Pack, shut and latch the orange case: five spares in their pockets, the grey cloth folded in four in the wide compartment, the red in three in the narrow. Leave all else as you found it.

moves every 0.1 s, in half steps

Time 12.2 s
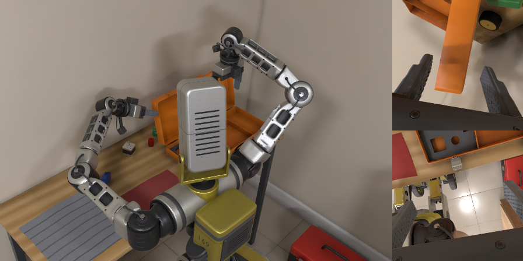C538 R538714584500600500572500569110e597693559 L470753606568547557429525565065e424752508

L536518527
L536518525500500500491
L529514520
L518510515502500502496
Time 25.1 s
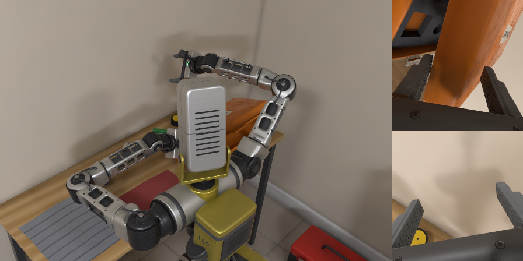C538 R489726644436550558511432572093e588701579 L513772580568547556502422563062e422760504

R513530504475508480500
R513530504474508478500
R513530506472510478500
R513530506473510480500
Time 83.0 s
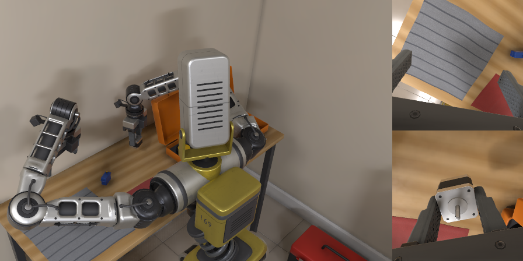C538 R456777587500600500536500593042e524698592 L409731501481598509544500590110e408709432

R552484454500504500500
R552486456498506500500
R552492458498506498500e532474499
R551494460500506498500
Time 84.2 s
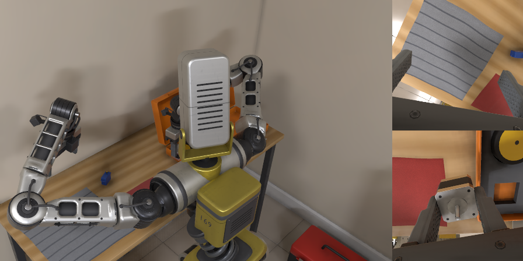C538 R500776573499600500557501582042e561696599 L409731501481598509544500590110e408709432

R559510515500512498500e572550511
R553512518500512500500
R552516521500512500500e569552502
R550518523500510500500
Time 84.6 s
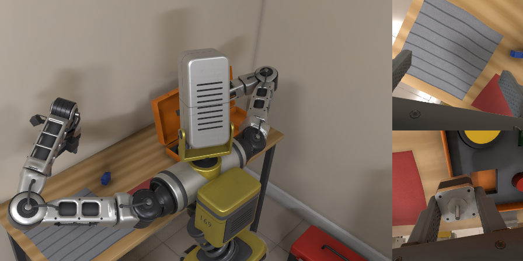C538 R512779577499600500564501577042e576707601 L409731501481598509544500590110e408708432

R546522523500510498500
R539520520500508498500e551540488
R531514516500506500500
R522508511500504500500
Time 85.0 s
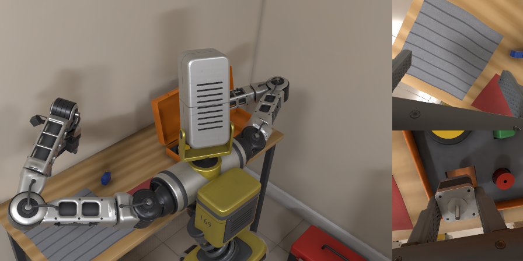C538 R519783581500600499568501573042e588715598 L409731501481598509544500590110e408709432

R511502506
hold
R500500500
hold
hold
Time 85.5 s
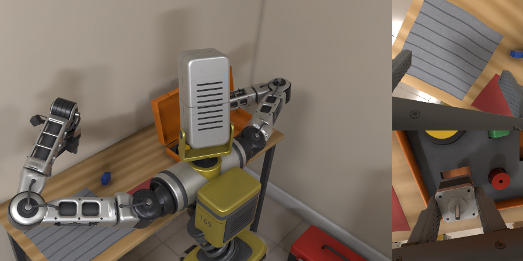C538 R521784582500600500569500573042e590716598 L409731501481598509544500590110e408709432

R500502500
R500506500
R498510500
R498510502
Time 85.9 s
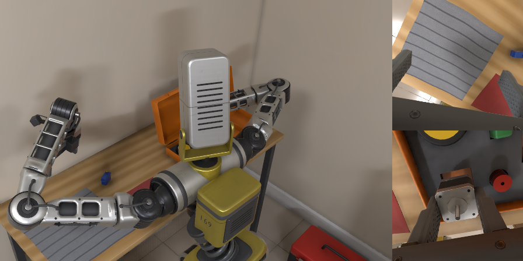C538 R520786582500600500569500573042e589717598 L409731501481598509544500590110e408709432

R500510502
R502510500502502500500
R500510500
R500510500500500500500
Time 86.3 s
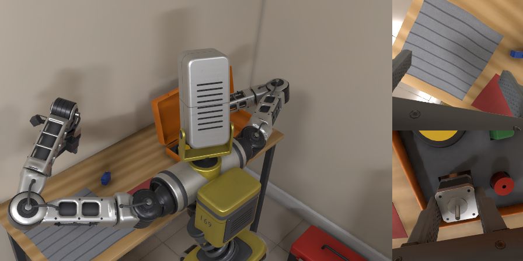C538 R520789582500600501569500572042e589717598 L409731501481598509544500590110e408709432

R500510500
R500508500e502512502
R500508500
R502510500
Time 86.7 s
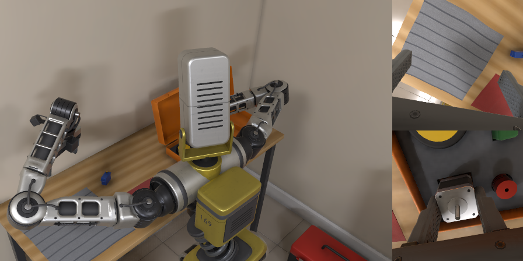C538 R520791582500600500569500572042e589719599 L409731501481598509544500590110e408708432

R500510500
R500510500
R500510500
R500510500
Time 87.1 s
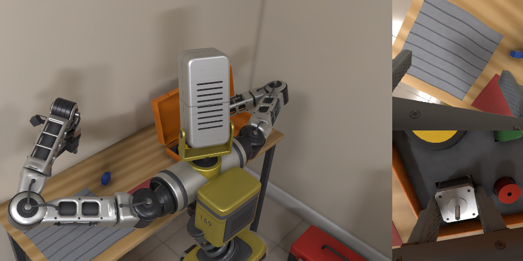C538 R521794582500600500569500572042e588720599 L409731501481598509544500590110e408708432

R500510500
R500510500
R500498500
hold
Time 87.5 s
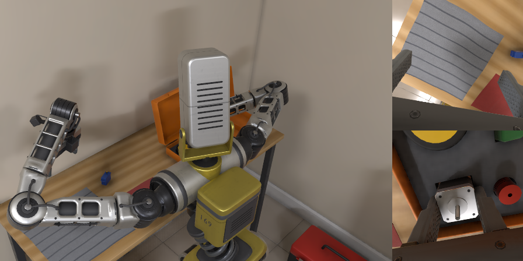C538 R521794582500600500569500572042e588720599 L409731501481598509544500590110e408708432

hold
hold
hold
hold
R500500500500500500514
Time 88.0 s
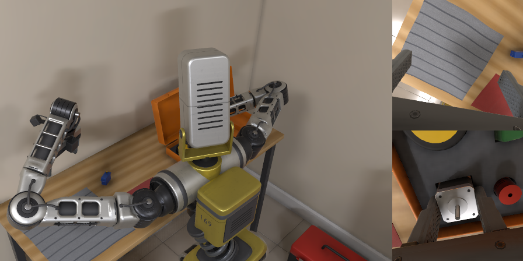C538 R521794582500600500569500572047e588720599 L409731501481598509544500590110e408708432

R500500500500500500509
hold
hold
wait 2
R500484500
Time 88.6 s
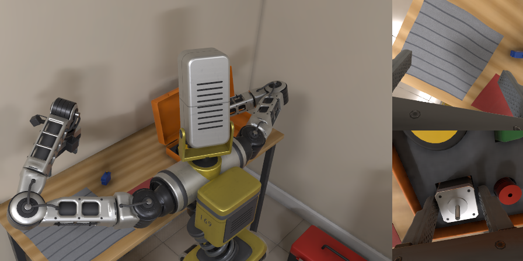C538 R521793582500600500569500572051e588720599 L409731501481598509544500590110e408708432

R500466500
R500454498
R498450498
R498452500
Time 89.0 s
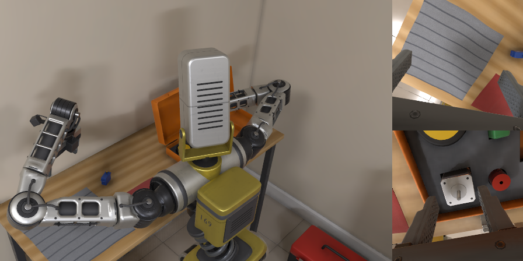C538 R520783582500600500569500572051e590718598 L409731501481598509544500590110e408708432

R498460500
R491470495500502498500
R480478491500506498500
R467482485500512500500
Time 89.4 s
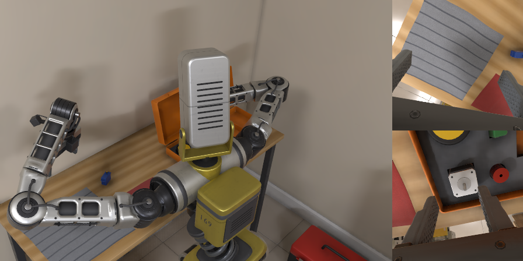C538 R517777581501600500571499570051e587715599 L409731501481598509544500590110e408708432

R454482479500516500500e444466517
R442484474500518500500
R433486472500522500500
R427488469500524500500
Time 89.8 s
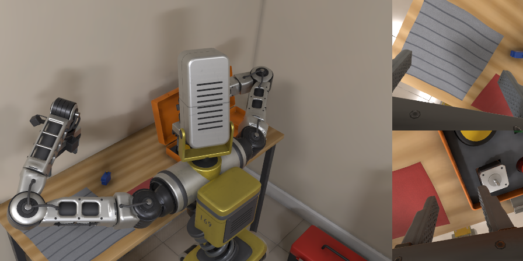C538 R506774576501600500580499560051e572708602 L409731501481598509544500590110e408708432

R422490467498526502500e406468504
R422492465498528502500
R422492465500528502500
R424494467500526500500
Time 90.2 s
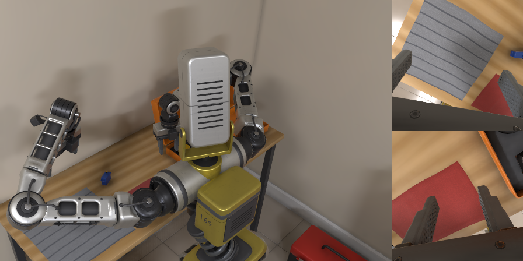C538 R487772567501600500591499540051e551702602 L409731501481598509544500590110e408708432

R429496470500524500503
R432500476500524502500e430488478
R434504476500526502495
R430504476500528500500
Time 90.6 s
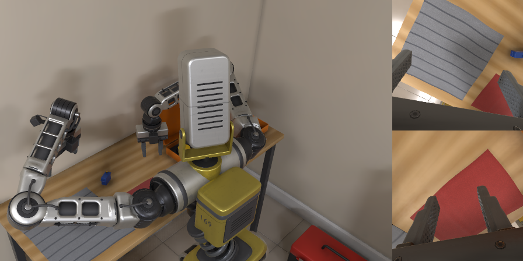C538 R472772562501600500598499522049e534700598 L409731501481598509544500590110e408708432

R426506477500528500500
R424510477500530502500
R422510479500530502500
R422510481500530502500
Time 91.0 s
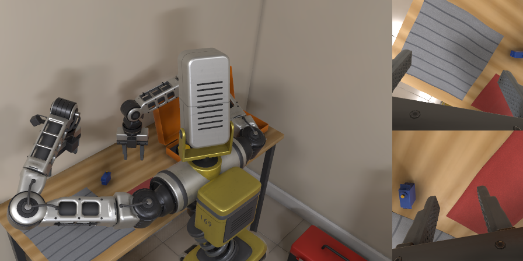C538 R455774557501600500600499499049e518702591 L409731501481598509544500590110e408708432

R426512481500530502503e439510459
R431512482500528502500
R437512483500526500495
R443510486500522500500
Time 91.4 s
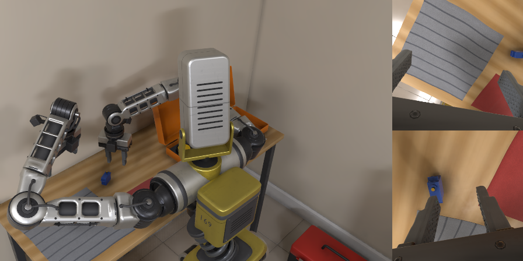C538 R440776553501600500598499479047e506705582 L409731501481598509544500590110e408708432

R452510487500518502500
R462508492500514502500
R473506494500510502500
R486502498500506502500
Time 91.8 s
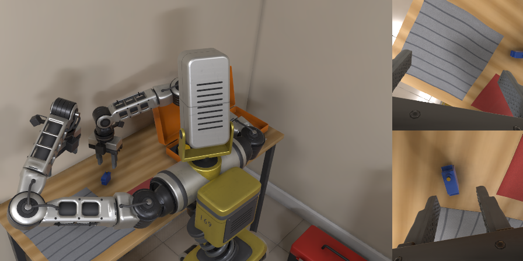C538 R433778551500600500595500469047e499708576 L409731501481598509544500590110e408708432

R496500499500502500503
hold
R500500500500500500496
hold
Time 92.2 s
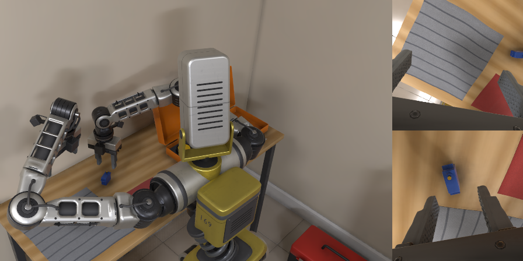C538 R433778551501600500595499469050e499709576 L409731501481598509544500590110e408708432

hold
hold
R500510502
R498522502
R496536503500498500500e493514497
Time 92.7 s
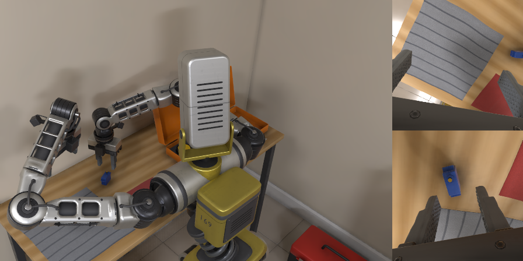C538 R433780552500600500595500468046e499710576 L409731501481598509544500590110e408708432

R494546501500498502497
R492550501500498502507
R492550503
R494540503
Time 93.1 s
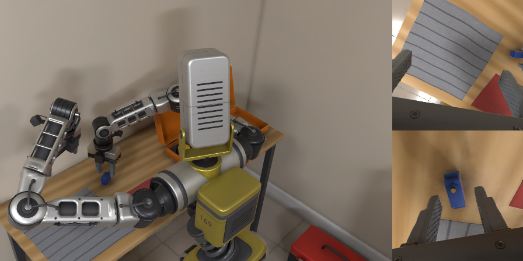C538 R431790552500600500595500470043e497715575 L409731501481598509544500590110e408708432

R496528503
R498514502
hold
hold
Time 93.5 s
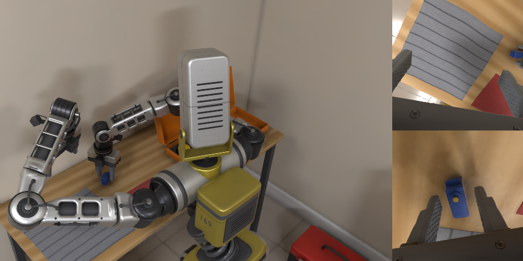C538 R431794553500600500595500470043e496718575 L409731501481598509544500590110e408708432

R500498500500498500495
hold
R500500500500500500495
hold
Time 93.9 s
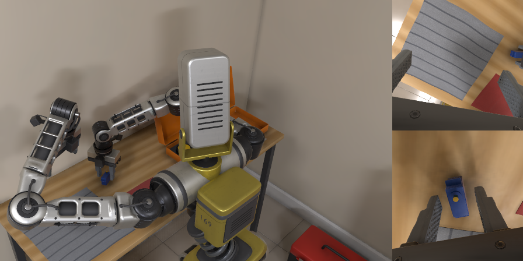C538 R431794553500600500596500471043e496718575 L409731501481598509544500590110e408708432

hold
R500500500500500500495
hold
hold
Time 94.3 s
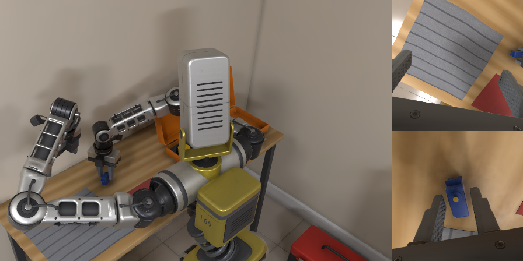C538 R431794553500600500596500470033e496718575 L409731501481598509544500590110e408708432

R500500500500500500495
hold
R500500500500500500495
hold
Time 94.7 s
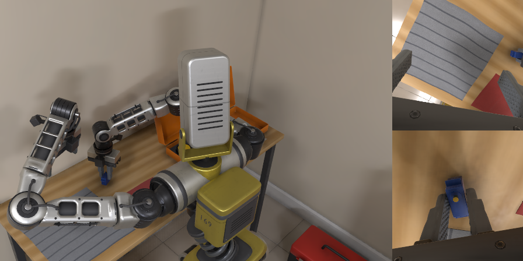C538 R431794553500600500596500470023e496718575 L409731501481598509544500590110e408708432

R500500500500500500495
hold
R500500500500500500495
hold
R500500500500500500495
hold
R500500500500500500504
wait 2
R502484500
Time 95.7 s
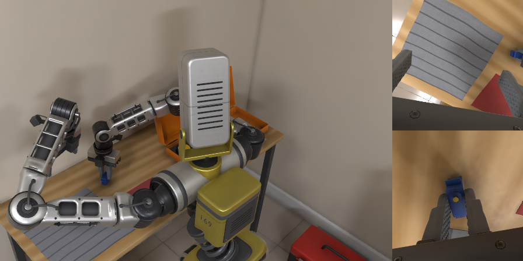C538 R431794553500600500596500470019e496718575 L409731501481598509544500590110e408708432

R504466499
R508452501e511464506
R512448502
R515450504
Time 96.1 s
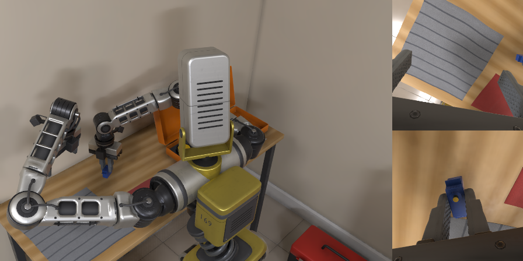C538 R433784553499600500596501471019e498711576 L409731501481598509544500590110e408708432

R517456504
R521464505500498500500
R529474508500494500500
R538480512500490500500
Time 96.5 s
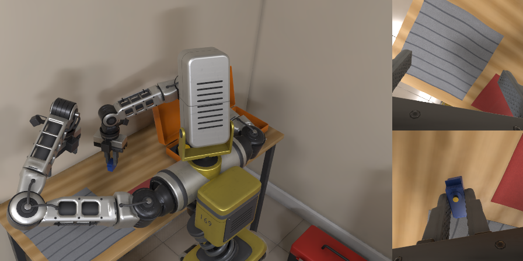C538 R438777554499600500596501473019e503706580 L409731501481598509544500590110e408708432

R549480515500484500500
R560482519500480498500e550476535
R566484524500478498500
R573484527500474498500
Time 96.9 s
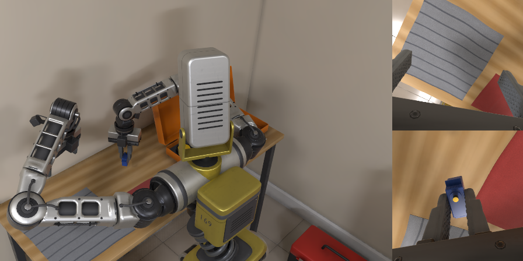C538 R452773559499600500599501489019e514702588 L409731501481598509544500590110e408708432

R579484527500472498500
R581486530500470498500
R584488534500470500500e582490534
R582490536500470500500
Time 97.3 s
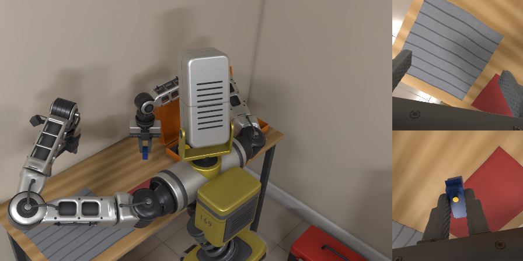C538 R470770566499600500599501511019e531699596 L409731501482598509544500590110e408708432

R582492536500470498500
R578494537500470498500
R577498539500472498500
R577500543502472498500
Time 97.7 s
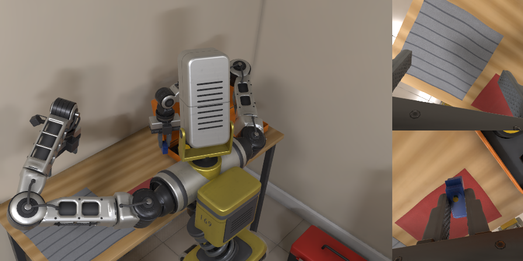C538 R487769574499600500594501533019e550702602 L409731501481598509544500590110e408708432

R580500549502472498500e596516506
R583500554500472500500
R588502558500472500500
R586502558500472498500
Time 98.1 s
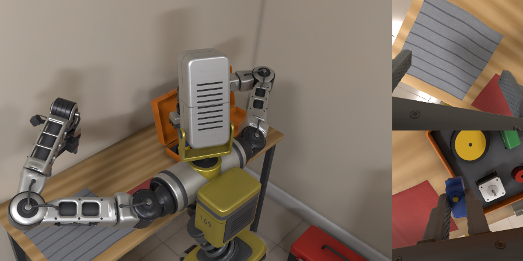C538 R503769584499600500587501550019e573708602 L409731501481598509544500590110e408709432

R581502557500474498500e594534480
R573502552502478498500
R561504545502482500500
R551510541500486498500
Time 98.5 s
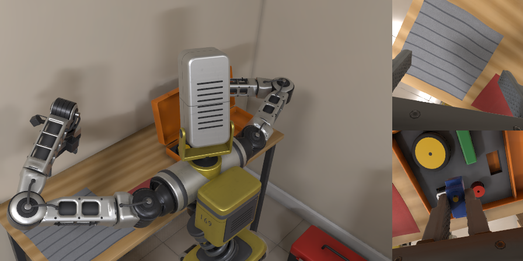C538 R520770596499600500576501565019e591715597 L409731501481598509544500590110e408708432

R542518538500490498500
R538528535502490500500
R535534531502492500500
R530538528500494500500
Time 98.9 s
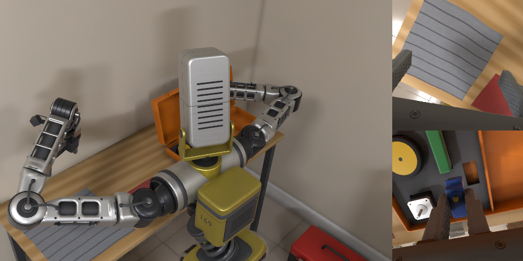C538 R528776603500600500571500570019e599721593 L409731501481598509544500590110e408708432

R526538524500494500500
R521532517
R514524510500498500500
R505512505
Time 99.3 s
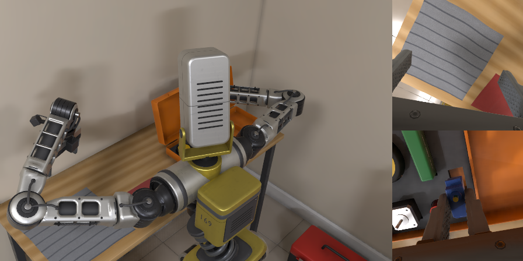C538 R532782607500600500569500572019e602724590 L409731501481598509544500590110e408708432

hold
R500500500
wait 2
R500504500
R498508500
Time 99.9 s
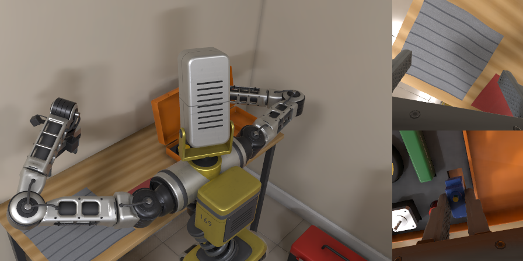C538 R532783607500600500569500572019e603724590 L409731501481598509544500590110e408708432

R498510500
R498512500
R500512500
R500510500
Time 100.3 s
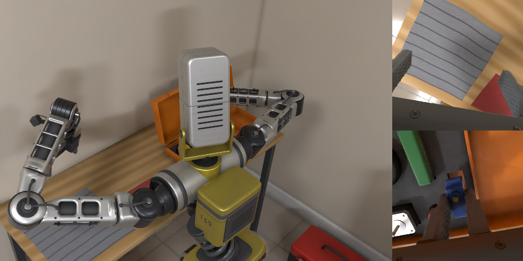C538 R532786607500600500569500572019e602724591 L409731501481598509544500590110e408708432

R500510500
R500512500
R500512500
R500512500
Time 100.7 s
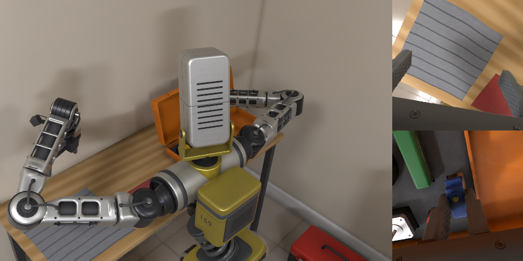C538 R532788607500600500569500572019e602724591 L409731501481598509544500590110e408708432

R500510500
R500510500
R500510500
R500512500
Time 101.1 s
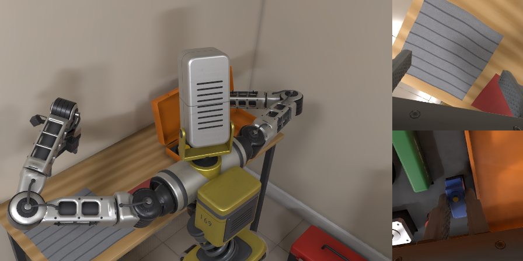C538 R532791607500600500569500572019e602725591 L409731501481598509544500590110e408708432

R500512500
R500510500
R500510500
R500512500
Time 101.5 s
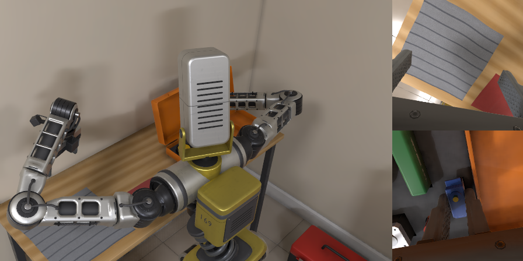C538 R532793607500600500569500572019e601725591 L409731501481598509544500590110e408708432

R500500500
hold
hold
hold
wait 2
